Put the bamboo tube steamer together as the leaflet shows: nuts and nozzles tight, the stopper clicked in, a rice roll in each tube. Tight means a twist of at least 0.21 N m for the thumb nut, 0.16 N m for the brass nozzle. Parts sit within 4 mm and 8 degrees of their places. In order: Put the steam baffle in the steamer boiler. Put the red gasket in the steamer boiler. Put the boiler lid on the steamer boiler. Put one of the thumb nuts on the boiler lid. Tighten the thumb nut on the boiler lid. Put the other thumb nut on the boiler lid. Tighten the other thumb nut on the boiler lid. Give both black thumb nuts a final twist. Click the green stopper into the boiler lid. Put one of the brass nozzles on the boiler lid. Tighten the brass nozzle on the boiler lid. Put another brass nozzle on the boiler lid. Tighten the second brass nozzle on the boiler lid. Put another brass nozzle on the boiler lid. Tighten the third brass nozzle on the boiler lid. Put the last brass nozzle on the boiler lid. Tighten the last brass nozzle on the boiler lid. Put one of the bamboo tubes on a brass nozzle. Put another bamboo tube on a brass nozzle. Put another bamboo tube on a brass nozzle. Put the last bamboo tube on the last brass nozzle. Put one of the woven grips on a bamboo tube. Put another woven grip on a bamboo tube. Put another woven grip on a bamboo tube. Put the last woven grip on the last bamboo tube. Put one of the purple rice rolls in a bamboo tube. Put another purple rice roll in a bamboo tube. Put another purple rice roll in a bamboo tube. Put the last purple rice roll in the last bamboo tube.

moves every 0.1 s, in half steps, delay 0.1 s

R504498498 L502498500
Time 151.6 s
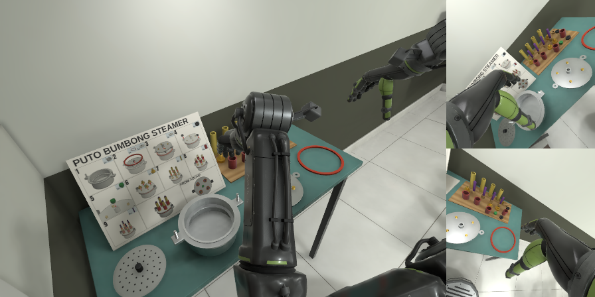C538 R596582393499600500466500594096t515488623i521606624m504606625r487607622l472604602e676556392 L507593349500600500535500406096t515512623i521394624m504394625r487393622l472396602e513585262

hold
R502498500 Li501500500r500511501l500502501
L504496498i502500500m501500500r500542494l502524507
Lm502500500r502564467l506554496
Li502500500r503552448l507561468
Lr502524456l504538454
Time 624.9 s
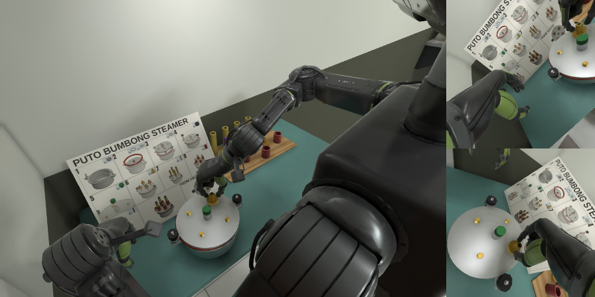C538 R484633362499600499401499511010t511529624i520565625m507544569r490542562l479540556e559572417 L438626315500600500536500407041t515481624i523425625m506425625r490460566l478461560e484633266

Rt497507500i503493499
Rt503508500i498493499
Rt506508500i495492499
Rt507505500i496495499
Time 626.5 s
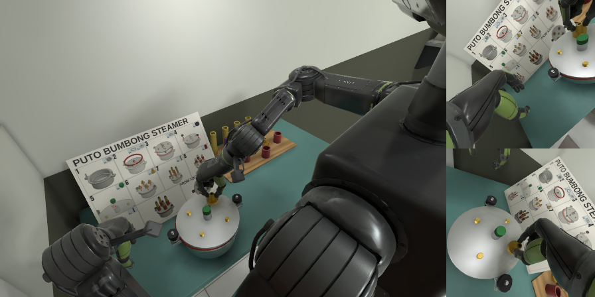C538 R484633362499600499401499511006t516533624i516563625m507544569r490542562l479540556e559572417 L438626315500600500536500407041t515481624i523425625m506425625r490460566l478461560e484633266

Rt491499500i507500500
Rt487504500i512496500
Rt488506500i512494500
Rt494507500i506493500
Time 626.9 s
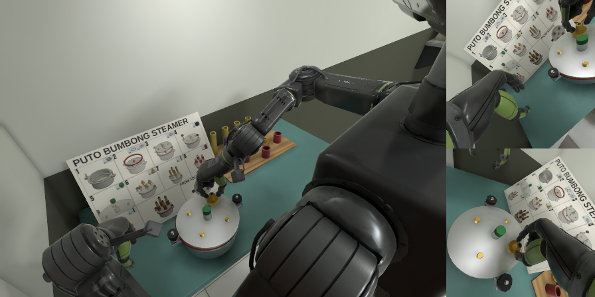C538 R484633362499600499401499511010t508530624i522564625m507544569r490542562l479540556e559572417 L438626315500600500536500407041t515481624i523425625m506425625r490460566l478461560e484633266

Rt501508499i499493499
Rt506508499i495492498
Rt507506500
Rt506503500
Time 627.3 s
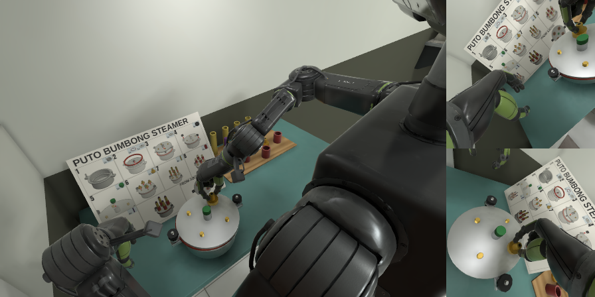C538 R484633362499600499401499511000t504539624i527557625m507544569r490542562l479540556e559572417 L438626315500600500536500407041t515481624i523425625m506425625r490460566l478461560e484633266

Rt505502500i496496499
Rt506501499
Rt507501499i495496498
Rt508501499i495496498
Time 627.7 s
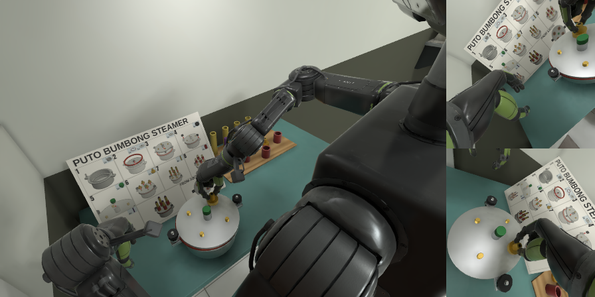C538 R483633362499600499401499511000t506539624i524558625m507544569r490542562l479540556e559572417 L438626315500600500536500407041t515481624i523425625m506425625r490460566l478461560e484633266

Rt509502499i495495498
Ri495495498
Rt508505498i497494498
Rt504498500i497500500
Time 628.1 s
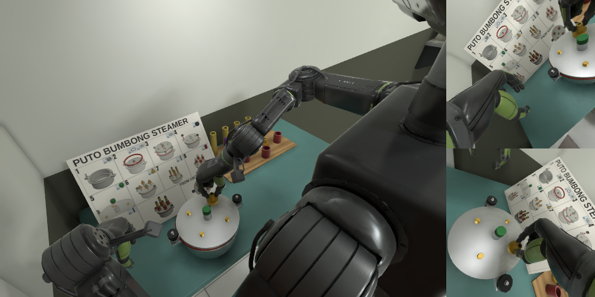C538 R483633362499600499401499511002t512535624i518561625m507544569r490542562l479540556e559572417 L438626315500600500536500407041t515481624i523425625m506425625r490460566l478461560e484633266

Rt503496500i499502500
Rt502494500i499504499
Rt499495500i501503499
Rt494498500i506502500
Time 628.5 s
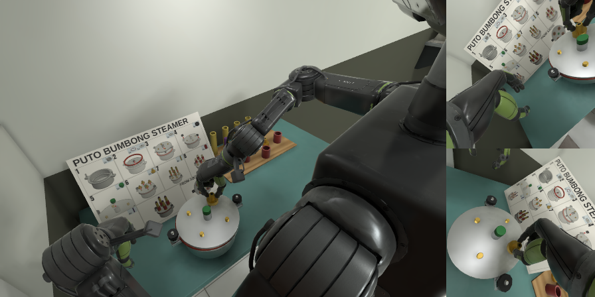C538 R484633362499600499401499511008t516531624i515563625m507544569r490542562l479540556e559572417 L438626315500600500536500407041t515481624i523425625m506425625r490460566l478461560e484633266

Rt488502500i510498500
Rt487506500i512495500
Rt491507500i508493500
Rt498508500i502493500
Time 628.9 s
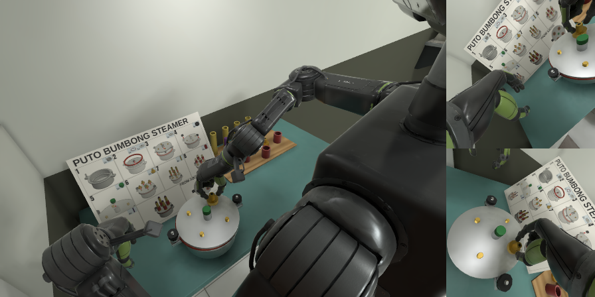C538 R484633362499600499401499511008t506531624i525563625m507544569r490542562l479540556e559572417 L438626315500600500536500407041t515481624i523425625m506425625r490460566l478461560e484633266

Rt504508500i497492499
Rt507508499i495492498
Rt506504499i496495498
Rt505502499
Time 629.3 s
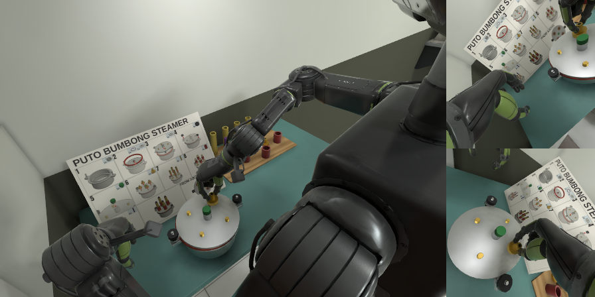C538 R483633362499600499401499511000t505540624i527556625m507544569r490542562l479540556e559572417 L438626315500600500536500407041t515481624i523425625m506425625r490460566l478461560e484633266

Rt506501499i497496498
Rt507500500i496496498
R504498500t508500499i495497498
Rt508501499i494496498
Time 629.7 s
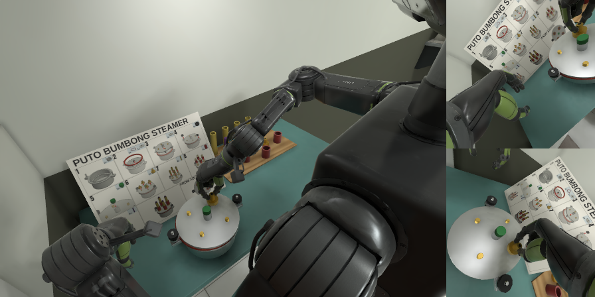C538 R483633362499600499401499511000t507539623i524558625m507544569r490542562l479540556e559572417 L438626315500600500536500407041t515481624i523425625m506425625r490460566l478461560e484633266

Rt508503499i495495498
Ri496494498
Rt507505499
Rt504497500i498501500
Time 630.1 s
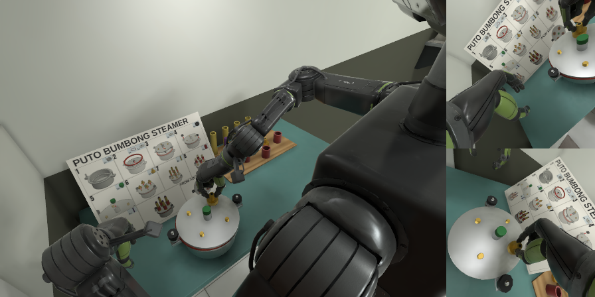C538 R483633362499600499401499511002t513535624i517560625m507544569r490542562l479540556e559572417 L438626315500600500536500407041t515481624i523425625m506425625r490460566l478461560e484633266

Rt503494500i499504500
Rt501494500i499505500
Rt495496500i503503500
Rt490500500i509500500
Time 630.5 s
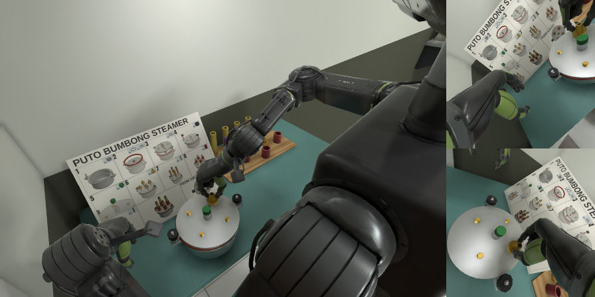C538 R484633362499600499401499511009t517530624i516564625m507544569r490542562l479540556e559572417 L438626315500600500536500407041t515481624i523425625m506425625r490460566l478461560e484633266

Rt486504500i512495500
Rt489506500i511494500
Rt495507500i504493499
Rt502508500i498493499
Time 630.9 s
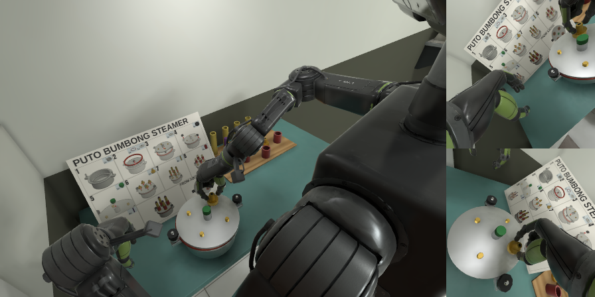C538 R484633362499600499401499511006t503532624i528561625m507544569r490542562l479540556e559572417 L438626315500600500536500407041t515481624i523425625m506425625r490460566l478461560e484633266

Rt506509499i495492498
Rt507505500
Rt506503500i497495499
Rt506501500i497496499
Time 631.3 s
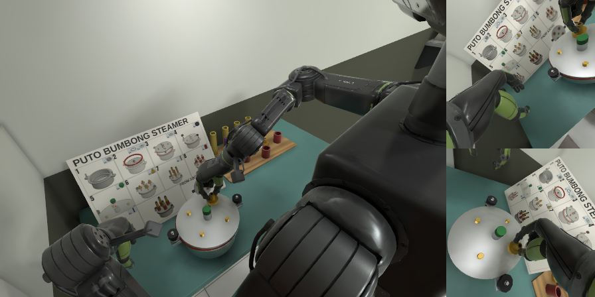C538 R483633362499600499401499511000t505540624i526556625m507544569r490542562l479540556e559572417 L438626315500600500536500407041t515481624i523425625m506425625r490460566l478461560e484633266

Rt507501499i496497498
Rt508501499i495497498
Rt508501499i494496498
Rt508503499i495495498
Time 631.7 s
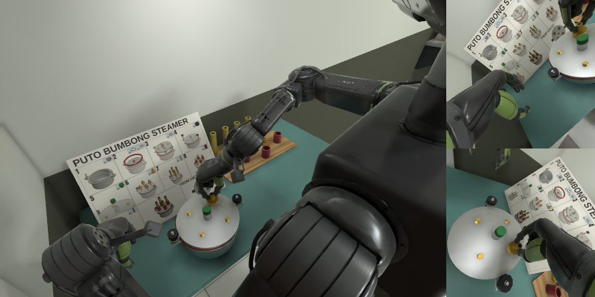C538 R483633362499600499401499511000t508537624i523559625m507544569r490542562l479540556e559572417 L438626315500600500536500407041t515481624i523425625m506425625r490460566l478461560e484633266

Rt508504498i496495498
Rt507505498
Rt504498500i498501500
Rt503495500i498503500
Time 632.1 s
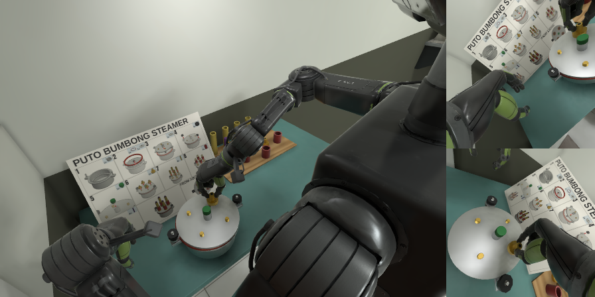C538 R483633362499600499401499511003t514535624i517561625m507544569r490542562l479540556e559572417 L438626315500600500536500407041t515481624i523425625m506425625r490460566l478461560e484633266

Rt502494500i498504500
Rt498496500i501503499
Rt492499500i507501499
R502498500t487503500i511497500
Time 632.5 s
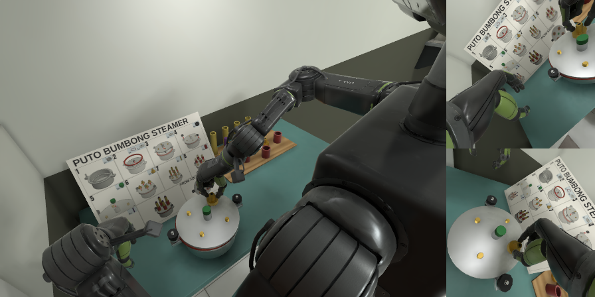C538 R484633362499600499401499511010t516529624i515564625m507544569r490542562l479540556e559572417 L438626315500600500536500407041t515481624i523425625m506425625r490460566l478461560e484633266

Rt487506500i512494500
Rt493507500i507494500
Rt500508500i501493499
Rt505508500i496492499
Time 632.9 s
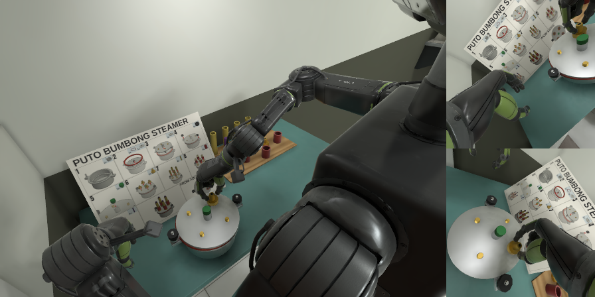C538 R484633362499600499401499511003t502534624i529560625m507544569r490542562l479540556e559572417 L438626315500600500536500407041t515481624i523425625m506425625r490460566l478461560e484633266

Rt506507499i495492498
Rt506503500i496495499
Rt506502499
Ri496497498
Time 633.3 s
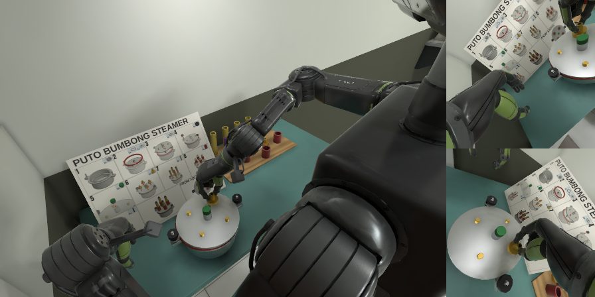C538 R483633362499600499401499511000t505540624i526556625m507544569r490542562l479540556e559572417 L438626315500600500536500407041t515481624i523425625m506425625r490460566l478461560e484633266

Rt507501499i495497498
Rt508501499i494497498
Rt509501499i495496498
Rt509502499i496495498
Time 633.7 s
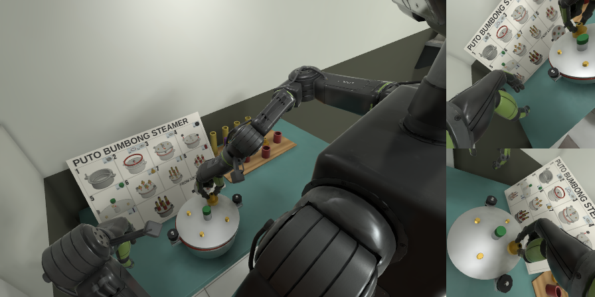C538 R483633362499600499401499511000t508538623i521559625m507544569r490542562l479540556e559572417 L438626315500600500536500407041t515481624i523425625m506425625r490460566l478461560e484633266

Rt508504499i497494498
hold
Rt503496500i498502500
Rt502494500i499504500
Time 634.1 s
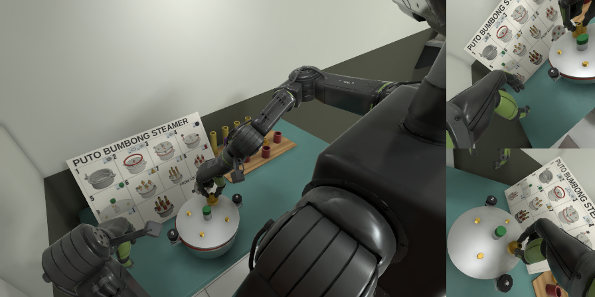C538 R483633362499600499401499511003t515535624i516561625m507544569r490542562l479540556e559572417 L438626315500600500536500407041t515481624i523425625m506425625r490460566l478461560e484633266

Rt500494500i500504500
Rt495497500i505502500
Rt489501500i510499500
Rt487505500i512495500
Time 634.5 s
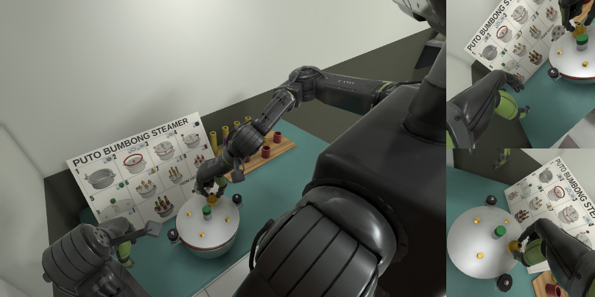C538 R484633362499600499401499511011t515529624i516565625m507544569r490542562l479540556e559572417 L438626315500600500536500407041t515481624i523425625m506425625r490460566l478461560e484633266

Rt490507500i509494499
Rt497507500i503493499
Rt503508500i497493499
Rt506508499i495492498
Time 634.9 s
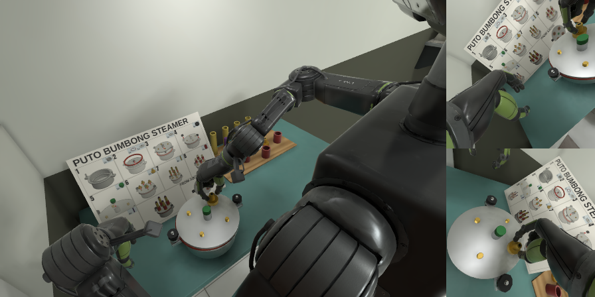C538 R484633362499600499401499511002t502535624i529559625m507544569r490542562l479540556e559572417 L438626315500600500536500407041t515481624i523425625m506425625r490460566l478461560e484633266

Rt507505500i496495499
Rt505502500
Rt506501500i497496499
Rt507501499i496496498
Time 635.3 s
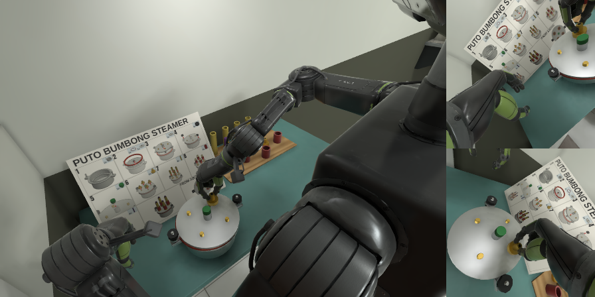C538 R483633362499600499401499511000t506540624i525557625m507544569r490542562l479540556e559572417 L438626315500600500536500407041t515481624i523425625m506425625r490460566l478461560e484633266

Rt508500499i495496498
Rt508501499i494496498
Rt509502499i495495498
Ri496495498
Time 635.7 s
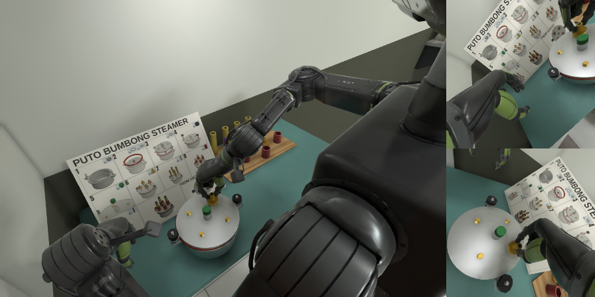C538 R483633362499600499401499511001t510536624i521559625m507544569r490542562l479540556e559572417 L438626315500600500536500407041t515481624i523425625m506425625r490460566l478461560e484633266

Rt507505498
Rt503498500i498501500
Rt503495500i499504500
Rt502494501i499504500
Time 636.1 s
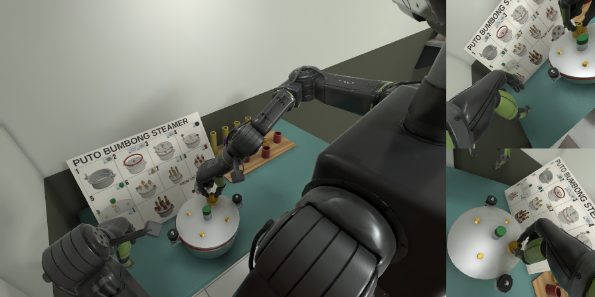C538 R483633362499600499401499511003t515535624i516561625m507544569r490542562l479540556e559572417 L438626315500600500536500407041t515481624i523425625m506425625r490460566l478461560e484633266

Rt497495500i502503499
Rt491499500i508500500
Rt487504500i512497500
Rt488506500i512494500
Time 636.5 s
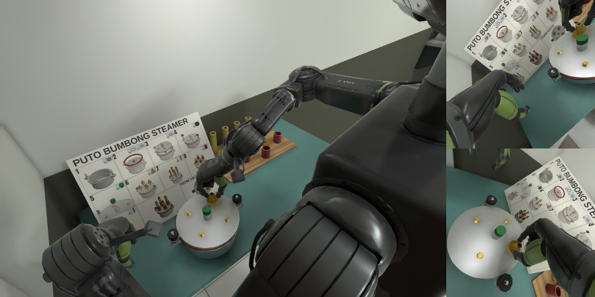C538 R484633362499600499401499511011t513529624i518565625m507544569r490542562l479540556e559572417 L438626315500600500536500407041t515481624i523425625m506425625r490460566l478461560e484633266

Rt494507500i505493500
Rt501508499i499493499
Rt506508499i495492498
Rt507506500
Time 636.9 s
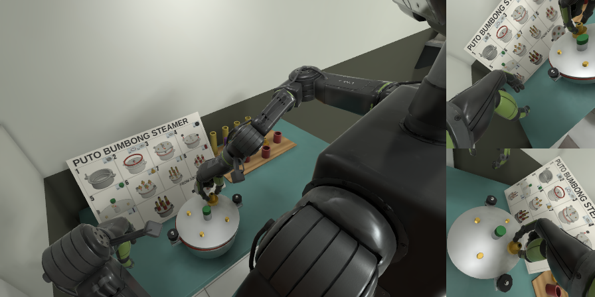C538 R484633362499600499401499511000t503536624i528558625m507544569r490542562l479540556e559572417 L438626315500600500536500407041t515481624i523425625m506425625r490460566l478461560e484633266

Rt506503500
Ri496496499
Rt506502499
R504500500t507501499i495496498
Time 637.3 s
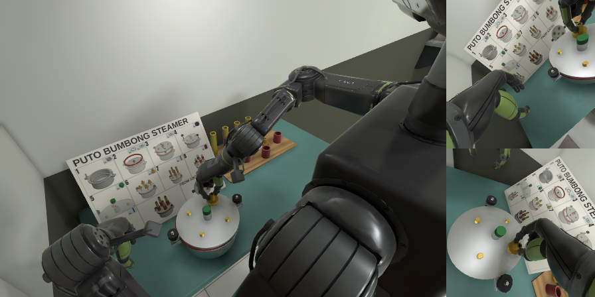C538 R483633362499600499401499511000t506539624i525557625m507544569r490542562l479540556e559572417 L438626315500600500536500407041t515481624i523425625m506425625r490460566l478461560e484633266

Rt508501499i495496498
Rt509502499i495496498
Rt508504499i495495498
Rt508505498
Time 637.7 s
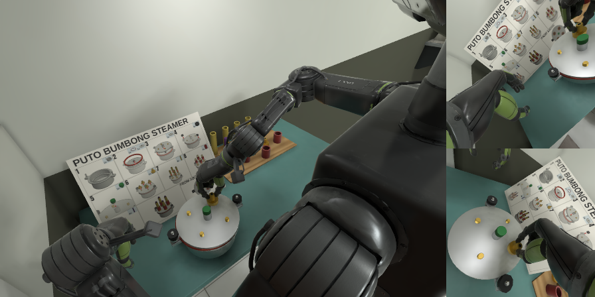C538 R483633362499600499401499511002t510536624i520560625m507544569r490542562l479540556e559573417 L438626315500600500536500407041t515481624i523425625m506425625r490460566l478461560e484633266

Rt505498500i498500500
Rt503496500i499502500
Rt502494500i499504500
Rt499495500i500503499
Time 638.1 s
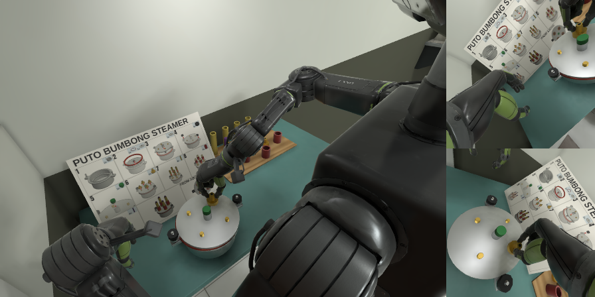C538 R484633362499600499401499511005t516533624i516562626m507544569r490542562l479540556e559573417 L438626315500600500536500407041t515481624i523425625m506425625r490460566l478461560e484633266

Rt494498500i506502499
Rt488502500i510498500
Rt486506500i512495500
Rt491507500i508493500
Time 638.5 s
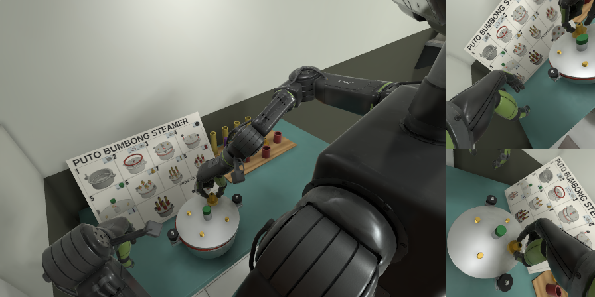C538 R484633362499600499401499511010t510529624i521565625m507544569r490542562l479540556e559573417 L438626315500600500536500407041t515481624i523425625m506425625r490460566l478461560e484633266

Rt499508500i502493500
Rt505508500i497492499
Rt507508499i495492498
Rt506504499i496495498
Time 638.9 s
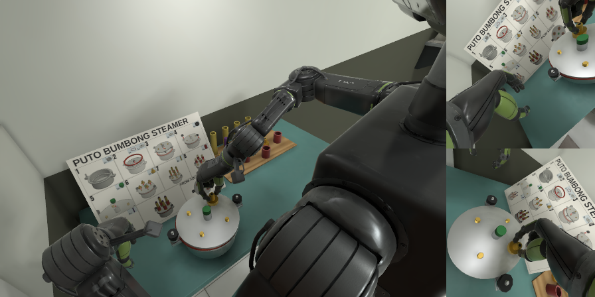C538 R484633362499600499401499511000t504538624i528557625m507544569r490542562l479540556e559573417 L438626315500600500536500407041t515481624i523425625m506425625r490460566l478461560e484633266

Rt505502499
Rt506501499i496496498
Rt507501499
Rt508502499i495496498
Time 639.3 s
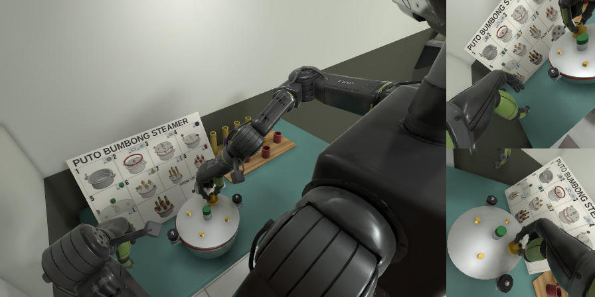C538 R483633362499600499401499511000t506539623i525557625m507544569r490542562l479540556e559573417 L438626315500600500536500407041t515481624i523425625m506425625r490460566l478461560e484633266

Rt509503499i495496498
Rt508504499i494495498
Rt508505499
hold
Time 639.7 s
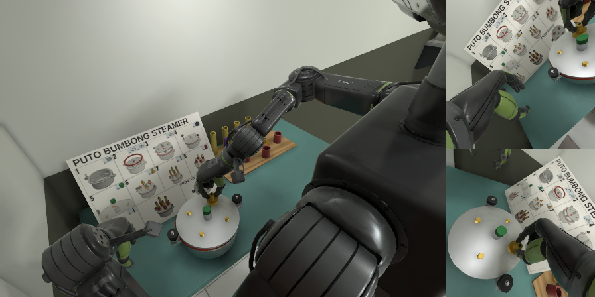C538 R483633362499600499401499511002t511535624i519560625m507544569r490542562l479540556e559573417 L438626315500600500536500407041t515481624i523425625m506425625r490460566l478461560e484633266

Rt504497500i499501500
Rt503494500i499504500
Rt501494500i499504500
Rt496497500i503503500
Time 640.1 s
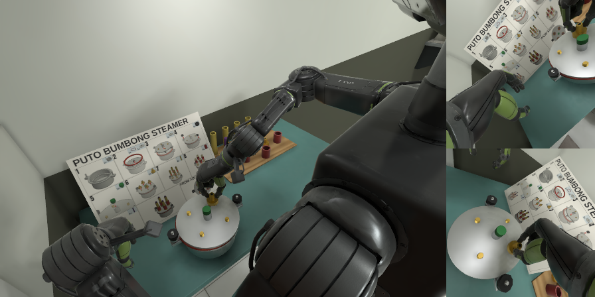C538 R484633362499600499401499511007t516532624i516563625m507544569r490542562l479540556e559573417 L438626315500600500536500407041t515481624i523425625m506425625r490460566l478461560e484633266

Rt490501500i509500500
Rt487505500i512496500
Rt489506500i511494500
Rt495507500i504493499
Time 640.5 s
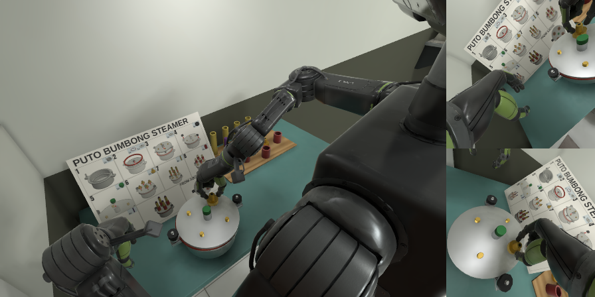C538 R484633362499600499401499511009t507530624i524564626m507544569r490542562l479540556e559573417 L438626315500600500536500407041t515481624i523425625m506425625r490460566l478461560e484633266

Rt502508499i498492498
Rt506509499i495492498
Rt507505500
hold
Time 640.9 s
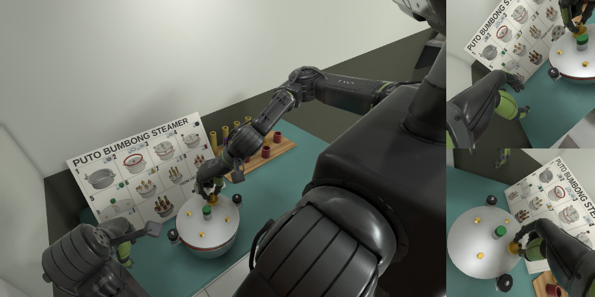C538 R484633362499600499401499511000t504539624i527557625m507544569r490542562l479540556e559573417 L438626315500600500536500407041t515481624i523425625m506425625r490460566l478461560e484633266

Rt505502500i497496499
hold
Rt506502499i497496498
Rt506501499i497496498
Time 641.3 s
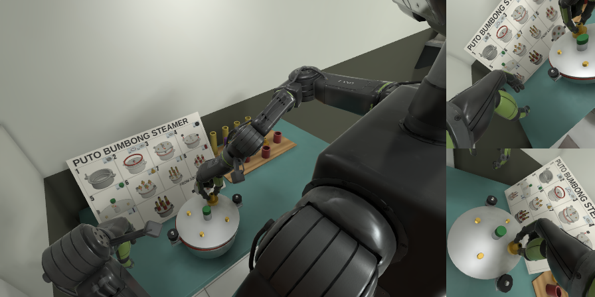C538 R483633362499600499401499511000t506540624i525557625m507544569r490542562l479540556e559573417 L438626315500600500536500407041t515481624i523425625m506425625r490460566l478461560e484633266

hold
Rt506502499i497495498
hold
Rt500498500i499500499
